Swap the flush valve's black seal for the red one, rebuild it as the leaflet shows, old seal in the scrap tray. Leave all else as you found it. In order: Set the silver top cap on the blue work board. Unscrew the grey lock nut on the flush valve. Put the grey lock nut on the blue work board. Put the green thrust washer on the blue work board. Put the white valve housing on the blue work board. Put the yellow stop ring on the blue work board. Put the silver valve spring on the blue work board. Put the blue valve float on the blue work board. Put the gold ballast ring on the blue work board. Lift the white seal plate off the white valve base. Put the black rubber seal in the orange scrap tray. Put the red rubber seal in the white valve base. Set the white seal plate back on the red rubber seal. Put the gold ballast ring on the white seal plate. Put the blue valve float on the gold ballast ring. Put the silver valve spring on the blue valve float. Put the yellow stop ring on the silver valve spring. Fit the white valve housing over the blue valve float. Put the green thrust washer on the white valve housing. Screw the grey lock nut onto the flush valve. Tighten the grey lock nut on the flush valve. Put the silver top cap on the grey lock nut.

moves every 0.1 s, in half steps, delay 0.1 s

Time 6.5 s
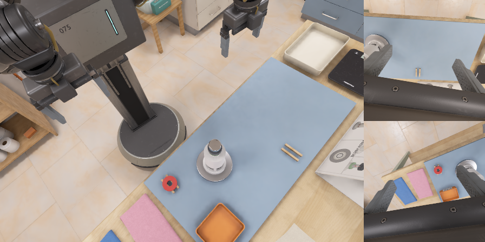C562 R428606318500600500583500556110e366540314 L531624374500600500582500557110e522543437

hold
B505500500
B518500500
B534500500
B544500499
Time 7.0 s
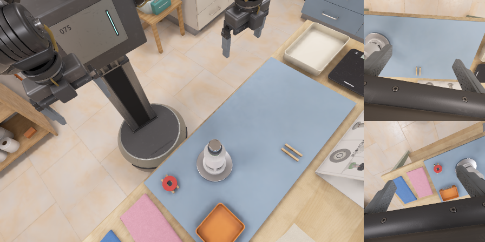C562 R431605314500600499583500556110e370540308 L533623370501600499582500557110e526543431

B546500499
B538500499
B524500500
hold
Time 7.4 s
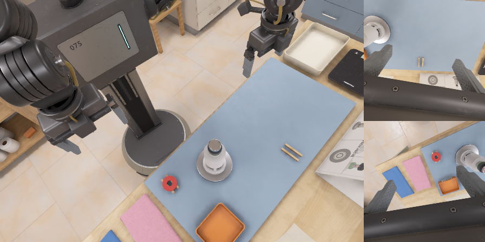C562 R443607296499600501583500556110e379540295 L545625352499600501583500556110e534543417

hold
R484492524
hold
hold
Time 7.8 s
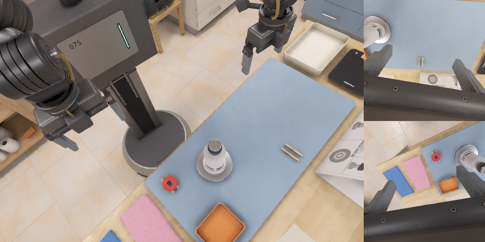C562 R439605302501600499583500556110e379539295 L542622357501600499583500556110e534543418

hold
hold
hold
hold
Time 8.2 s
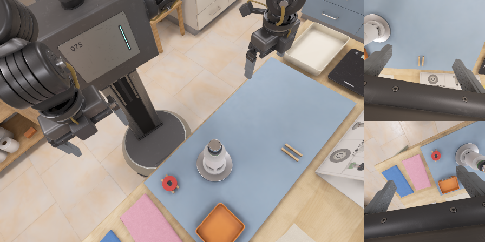C562 R442607298500600501583500556110e379540295 L544625354500600500583500556110e535543417

hold
hold
hold
L508500498500502500500
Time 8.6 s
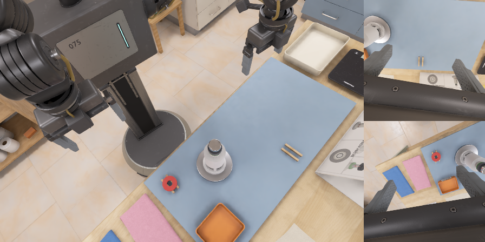C562 R441606299500600500583500556110e379540295 L543624355500600500583500556110e534543418

L508492510498504500500
L512482522494506498500
L516476530492508496500e494488544
L524472534490510496500e491486556
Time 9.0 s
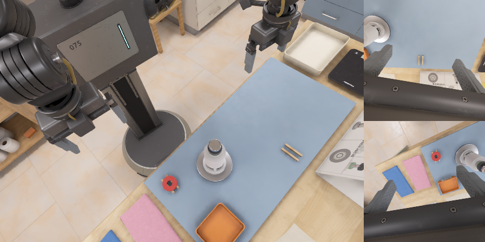C562 R441606299500600500583500556110e379540295 L546621358501600497585501553110e534542423

L528470538488514496500e489488566
L530468544486516496500e491492578
L529468554486520496500e489496588
L525468560484522494500e489500596
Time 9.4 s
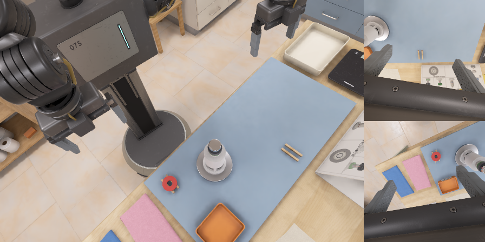C562 R441606299500600500583500556110e379540295 L551615366503599488590503544110e532540437

L523470564480526494500e487508604
L519474562478528494500e487516608
L515480560478532494500e487528610
L509488556476534492500e489538608
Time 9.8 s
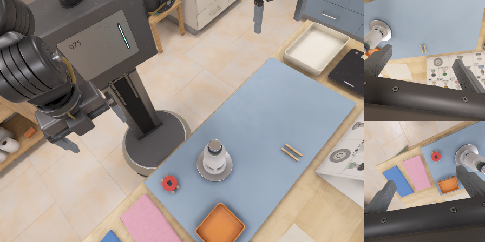C562 R441606299500600500583500556110e379540295 L555610379504596473597504525110e530543458

L503494552474538492500e489548606
L496498544472540490500e491556602
L488504536472542490500e495566592
L482506524470544488500e499572582
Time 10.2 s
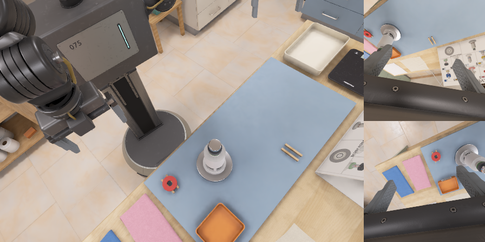C562 R441606299500600500583500556110e379540295 L555610388500589455600499499110e528554478

L476510514470546486500e503578572
L472510502468548484500e507582560
L466510494468548482500e512582548
L462508486468548482500e514578536
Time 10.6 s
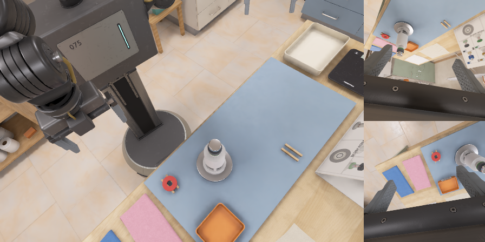C562 R441606299500600500583500556110e379540295 L549611389492578438594485469110e529570491

L458504480468546480500e518576526
L456502476470544480500e520572514
L456498474472542480500e522566506
L458498474474540480500e520558500
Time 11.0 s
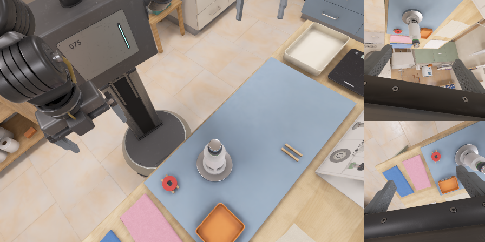C562 R441606299500600500583500556110e379540295 L541612385482566427577464448110e533584494

L458496476476536482500e520550496
L460494478478532484500e518542494
L464492480480526484500e518534492
L470494484484522486500e514528492
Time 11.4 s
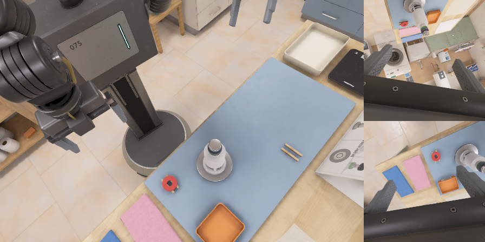C562 R441606299500600500583500556110e379540295 L534611380473558423559447439110e537593493

L476494486488518490500e512520492
L482498492492512494500e508516494
L490496494494506496500
hold
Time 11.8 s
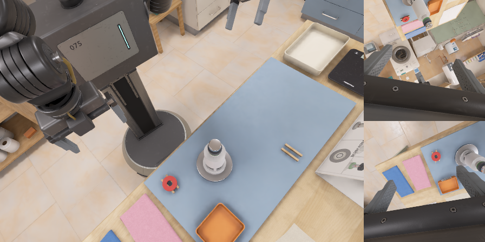C562 R441606299500600500583500556110e379539295 L530610378469554422550440438110e538596492

hold
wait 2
L500500498
L500502494500504502500
L500506488498506504500e516516484
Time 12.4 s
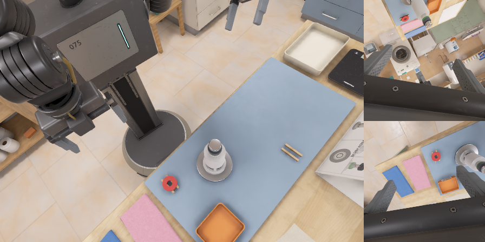C562 R441606299500600500583500556110e379540295 L530610377468554422550440438110e539596492

L502508478496508504500e524524476
L500512470494512504500e530530468
L496516462494516506500e536534456
L492518452492520506500
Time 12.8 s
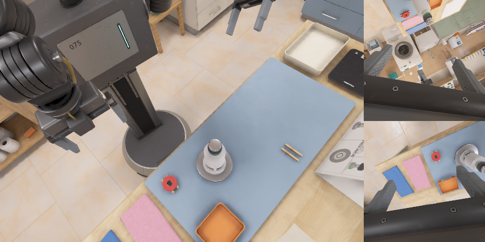C562 R441606299500600500583500556110e379540295 L530613372460550423547439436110e544602486

L489520442492522506500
Re500498500 L483524434494524504500e551536416
L473526426496528502500e551528402
L463526418496532498500e549518388
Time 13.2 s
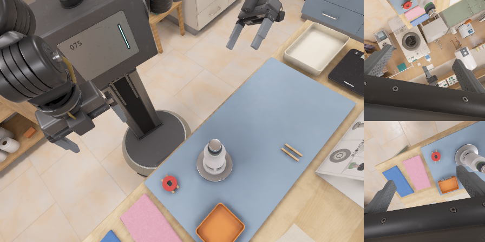C562 R441606299500600500583500556110e379539295 L527617360446545429538437432110e554609470

L453532414498536496500e543512374
L445532409498538494500e537498368
L435534409500538488500e527488358
L429536411502540484500e517472352
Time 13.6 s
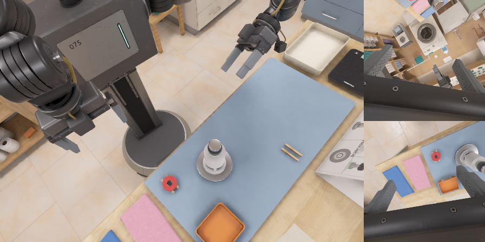C562 R441606299500600500583500556110e379540295 L517624343432547444517436425110e562609444

L425538417504540478500e503458348
L427540423504540474500e489442352
L431542431506540468500e477430354
L439544439506538464500e463420362
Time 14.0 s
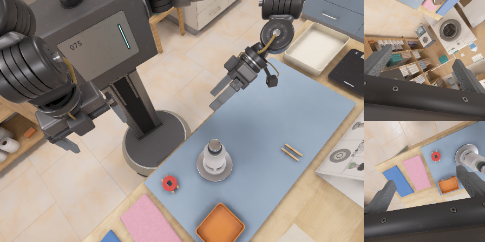C562 R441606299500600500583500556110e379540295 L503631327428560466485438423110e561599415

L449544447506536458500e449412370
L462540454506534456500e437408383
L478534460508532454500e427404391
L492528464506528452500e419406405
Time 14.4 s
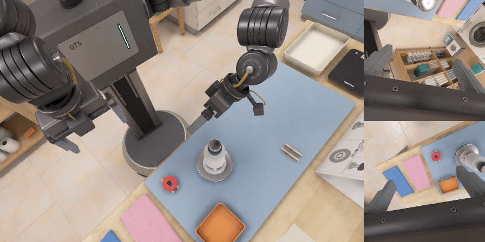C562 R441606299500600500583500556110e379540295 L495640317442580486451451428110e550582391

L506520468506524452500e415410419
L516514472504522452500e413418433
L526502476504518454500e413424445
L530496478502516456500e416434455
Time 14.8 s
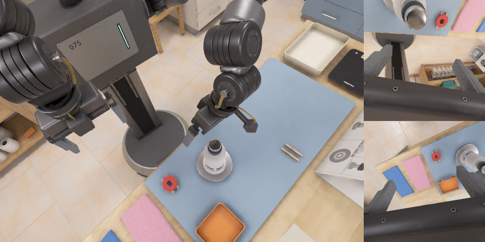C562 R441606299500600500583500556110e379540295 L498643312468595496428474436110e534566377

L532488480502514462500e422444465
L532484484502510466500e430452473
L528482488502508470500e440462479
L524484490500506476500e452470486
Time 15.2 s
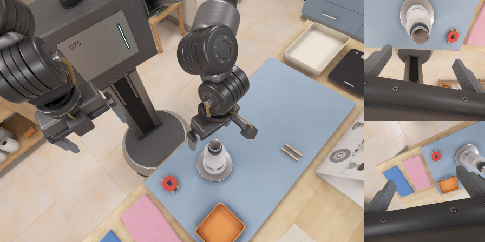C562 R441606299500600500583500556110e379540295 L504640308491600500419493441110e520556371

L518486492500504482500
L512490494500502490500
hold
hold
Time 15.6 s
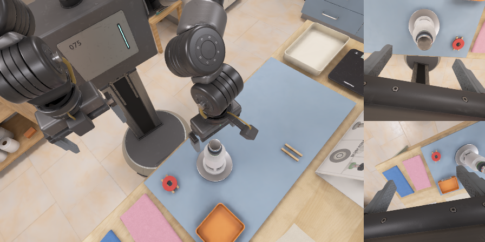C562 R441606299500600500583500556110e379540295 L506638307499600500418500443110e515553369

hold
L500514502500500500493
L500530502
L500548500500500500493
L500556498500500500493
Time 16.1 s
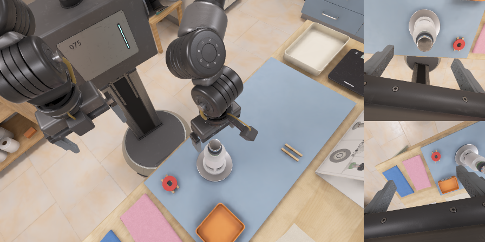C562 R441606299500600500583500556110e379540295 L506641307500600500418500443103e517556368

L500560498
L500558498500500500493
L500548500
L502536500500500500493
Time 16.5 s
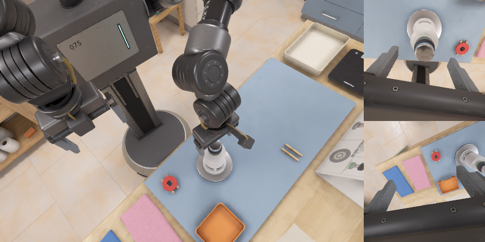C562 R441606299500600500583500556110e379540295 L506653307499600500418500443089e519562365

L500520500
L500508500500500500493
hold
L500500502500500500493
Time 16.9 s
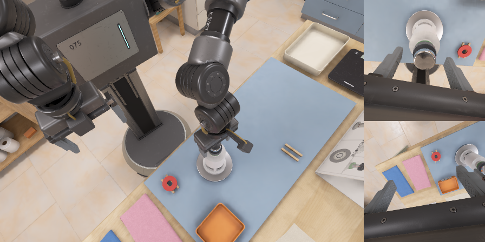C562 R441606299500600500583500556110e379540295 L507657307499600500418500443075e520564364

hold
L500500500500500500493
hold
L500500500500500500493
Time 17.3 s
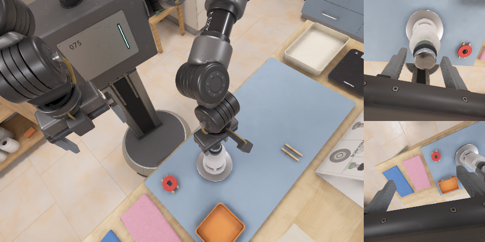C562 R441606299500600500583500556110e379540295 L507657307499600500418500443061e520564365

hold
L500500500500500500493
hold
L500500500500500500493
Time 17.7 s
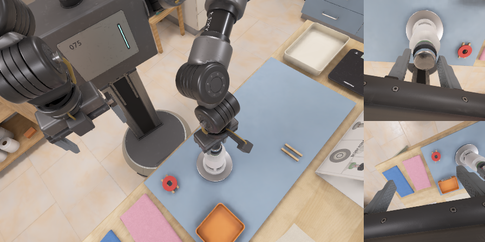C562 R441606299500600500583500556110e379540295 L507657307499600500418500443047e520564364

hold
L500498502500500500493
hold
L500498502500500498493
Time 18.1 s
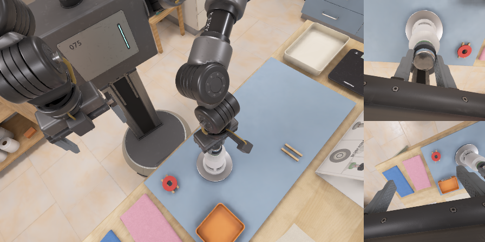C562 R441606299500600500583500556110e379540295 L506657307499600500418500443036e520564365

hold
L500498502500500500493
L500498502500500500500
hold
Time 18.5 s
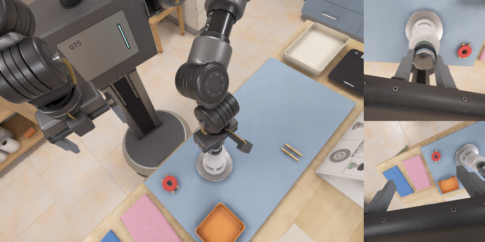C562 R441606299500600500583500556110e379540295 L506657307500600500418500443036e520564365

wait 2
L500496502
L500494502
L500490502
L500486502
L500488502
L498492502
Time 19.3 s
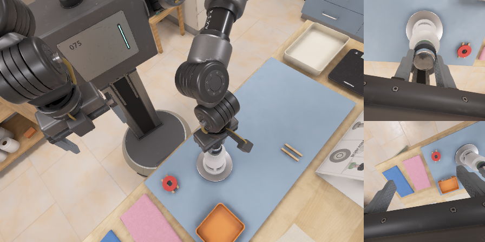C562 R441606299500600500583500556110e379540295 L507655307500600500418500443036e520563365

L498492500
L500488500
L500486500
L500486500
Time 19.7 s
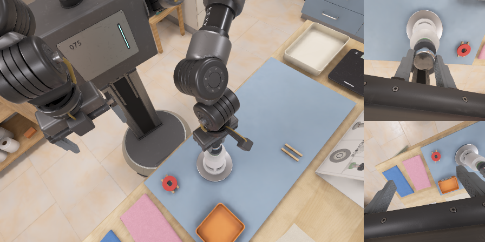C562 R441606299500600500583500556110e379540295 L507653307500600500418500443036e519562366

L500488502
L500486502
hold
L500494500
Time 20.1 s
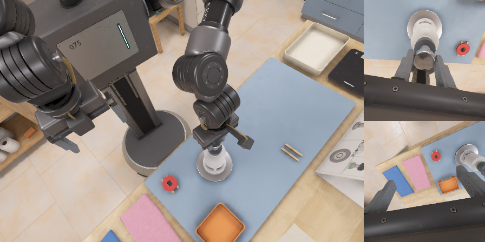C562 R441606299500600500583500556110e379540295 L507651307500600500418500443036e519560366

hold
hold
L502498500
L512498506e502492508
L528496512
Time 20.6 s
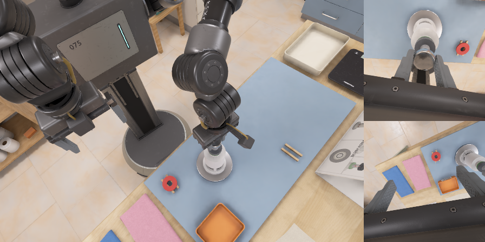C562 R441606299500600500583500556110e379540295 L507650307500600500418500443036e519560367

L550494522
L568492533e544502536
L582492541e554508545
L590492545e560514549
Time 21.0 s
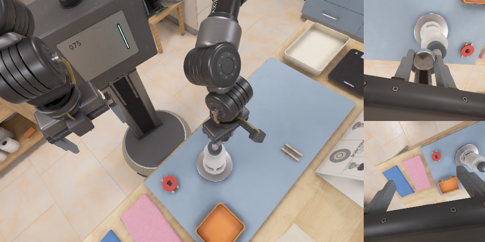C562 R441606299500600500583500556110e379540295 L517649312500600500418500443036e526560373

L590496547e556516549
L590500547e550514548
L588512547
L584522543
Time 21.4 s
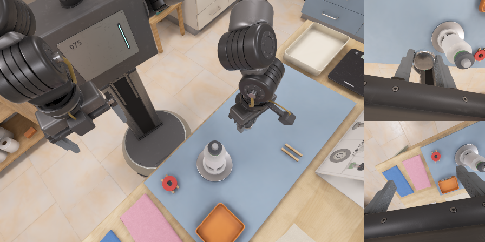C562 R441606299500600500583500556110e379540295 L534649321500600500418500443036e536563383

L580540541
L576554539e546546530
L570566535e546554526
L562572531e544562522
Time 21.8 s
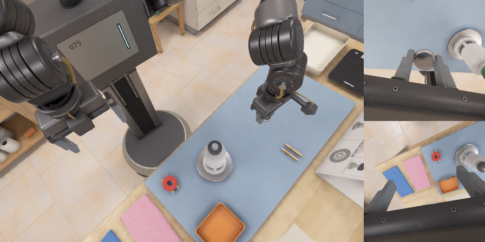C562 R441606299500600500583500556110e379540295 L549657329500600500418500443036e544571389

L556574529e538562518
L554576529
L550578526e530562516
L548582526e528568516
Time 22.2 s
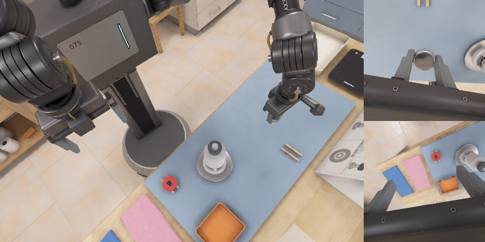C562 R441606299500600500583500556110e379540295 L561671335500600500418500443036e551582392

L540580520
L530574514
L518570506e512558500
L510570504
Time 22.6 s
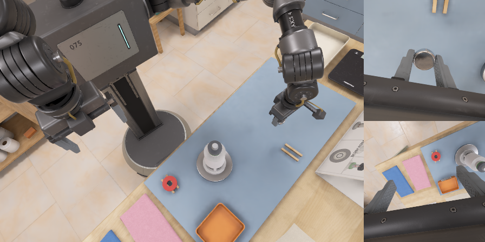C562 R441606299500600500583500556110e379540295 L568687338500600500418500443036e554594393

L504570502
L502568500
L500556498
L500542500
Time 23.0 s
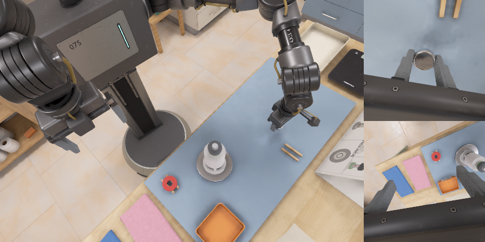C562 R441606299500600500583500556110e379540295 L569700339500600501418500443036e555604391

L500520498
hold
L498500500
hold
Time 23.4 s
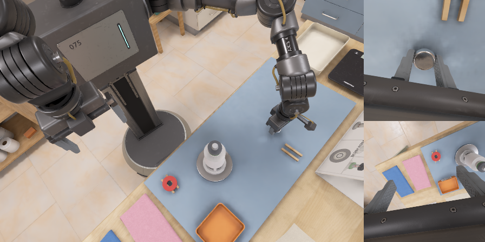C562 R441606299500600500583500556110e379539295 L569704338500600500418500443036e555605390

hold
hold
L500502500
hold
L500504502
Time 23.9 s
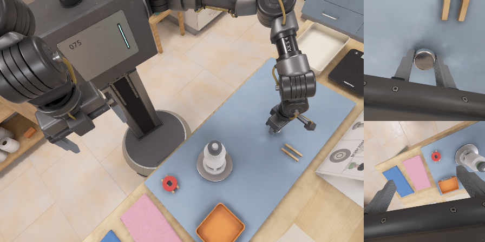C562 R441606299500600500583500556110e379539295 L569705338500600500418500443036e555606390

hold
L498504502
L498504500
L498506500
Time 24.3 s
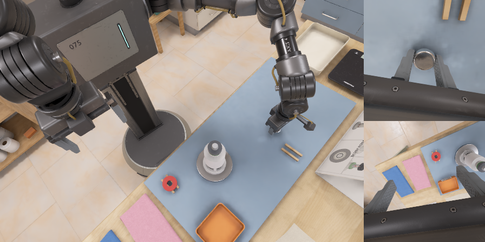C562 R441606299500600500583500556110e379539295 L569706339500600500418500443036e555606391

L500504500
L500504500
L500504500
L500500500
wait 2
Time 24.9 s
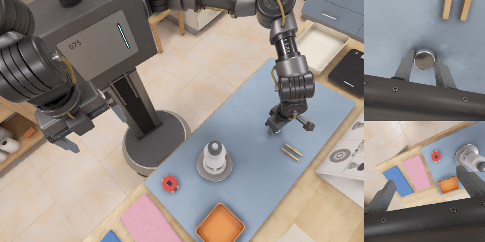C562 R441606299500600500583500556110e379540295 L568706339500600500418500443036e555607390

hold
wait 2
L500500500500500500520
hold
hold
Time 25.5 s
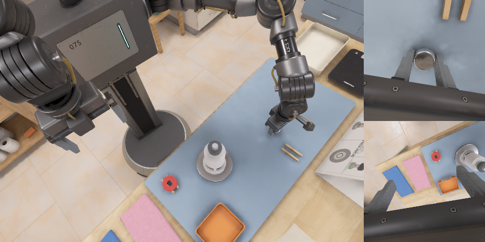C562 R441606299500600500583500556110e379539295 L568706339500600500418500443047e555607390

hold
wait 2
L500484500
L500466502
L500438502500500500504
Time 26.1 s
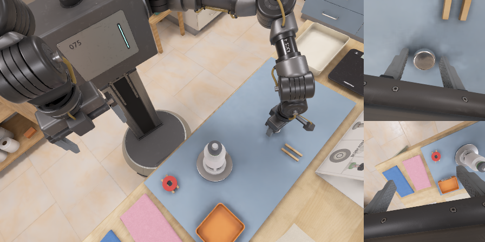C562 R441606299500600500583500556110e379539295 L569704339500600500418500443056e555605391

L498420504
L494406496
L488404490
L478402482
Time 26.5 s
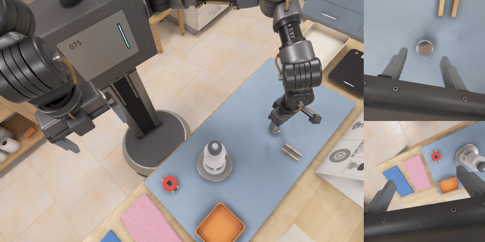C562 R441606299500600500583500556110e379539295 L568689339500600500418500443060e555595394

L466404478
L450406474e478438488
L438410469e470428482
L432414469e466428478
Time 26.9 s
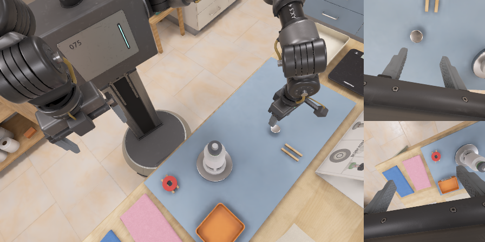C562 R441606299500600500583500556110e379540295 L561671334500600500418500443060e551583392

L430416467e460428476
L426424467e456434474
L422430463e454444472
L416440461e452448466
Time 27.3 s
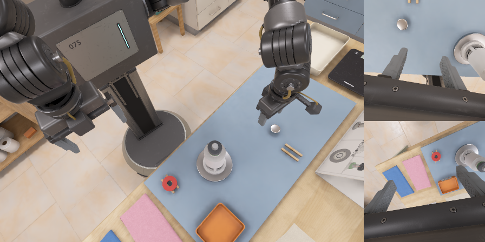C562 R441606299500600500583500556110e379540295 L547655328500600500418500443060e543570387

L414454459e450456464
L408470457e450466458
L408484455
L406492453
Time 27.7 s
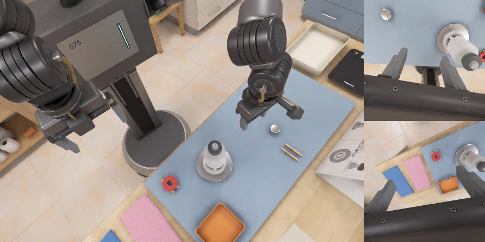C562 R441606299500600500583500556110e379539295 L530646319500600500418500443060e533563379

L408500453
L410506455
L418510459498500500503
L440526471
